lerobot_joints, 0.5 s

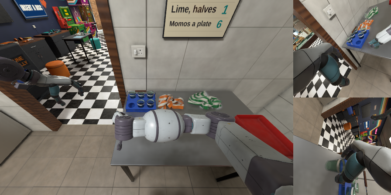R joints 73 21 -87 124 8 -89 25, 543 126 946, 52 -33 -79, 53 85 0, 77, tips 22 9 153, 30 107 155, 6 106 155. L joints 49 87 -30 116 94 -56 -8, 580 432 1115, 0 0 -100, -82 57 0, 80, tips 22 -8 153, 30 -108 155, 5 -108 154. Torso joints 521. Base. Head 0 43. Camera 168 0 1501, 73 0 -68, 0 -100 0
{"right_j1.pos": 73.1, "right_j2.pos": 20.6, "right_j3.pos": -86.8, "right_j4.pos": 124.0, "right_j5.pos": 8.3, "right_j6.pos": -89.2, "right_j7.pos": 24.8, "right_grip.pos": 65, "right_thumb_x.pos": 21.7, "right_thumb_y.pos": 9.2, "right_thumb_z.pos": 153.5, "right_index_x.pos": 30.1, "right_index_y.pos": 106.9, "right_index_z.pos": 154.8, "right_middle_x.pos": 5.5, "right_middle_y.pos": 106.1, "right_middle_z.pos": 154.9, "left_j1.pos": 49.4, "left_j2.pos": 87.1, "left_j3.pos": -30.4, "left_j4.pos": 116.1, "left_j5.pos": 93.9, "left_j6.pos": -56.3, "left_j7.pos": -8.3, "left_grip.pos": 67, "left_thumb_x.pos": 21.6, "left_thumb_y.pos": -7.9, "left_thumb_z.pos": 153.4, "left_index_x.pos": 30.1, "left_index_y.pos": -107.7, "left_index_z.pos": 154.8, "left_middle_x.pos": 5.3, "left_middle_y.pos": -108.0, "left_middle_z.pos": 154.4, "t1.pos": 521.4, "forward.pos": 0.0, "left.pos": 0.0, "turn_left.pos": 0.0, "pan.pos": 0.0, "tilt.pos": 43.0}

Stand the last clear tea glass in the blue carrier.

{"right_j1.pos": 72.0, "right_j2.pos": 21.0, "right_j3.pos": -88.1, "right_j4.pos": 122.7, "right_j5.pos": 6.4, "right_j6.pos": -87.3, "right_j7.pos": 25.4, "right_grip.pos": 61, "right_thumb_x.pos": 21.4, "right_thumb_y.pos": 12.2, "right_thumb_z.pos": 153.5, "right_index_x.pos": 29.9, "right_index_y.pos": 104.5, "right_index_z.pos": 154.8, "right_middle_x.pos": 5.5, "right_middle_y.pos": 103.0, "right_middle_z.pos": 154.7, "left_j1.pos": 49.4, "left_j2.pos": 87.1, "left_j3.pos": -30.3, "left_j4.pos": 116.2, "left_j5.pos": 93.9, "left_j6.pos": -56.3, "left_j7.pos": -8.3, "left_grip.pos": 67, "left_thumb_x.pos": 21.7, "left_thumb_y.pos": -7.6, "left_thumb_z.pos": 153.4, "left_index_x.pos": 30.1, "left_index_y.pos": -107.9, "left_index_z.pos": 154.8, "left_middle_x.pos": 5.4, "left_middle_y.pos": -108.2, "left_middle_z.pos": 154.4, "t1.pos": 521.4, "forward.pos": 0.1, "left.pos": 0.1, "turn_left.pos": 0.0, "pan.pos": 0.0, "tilt.pos": 43.0}
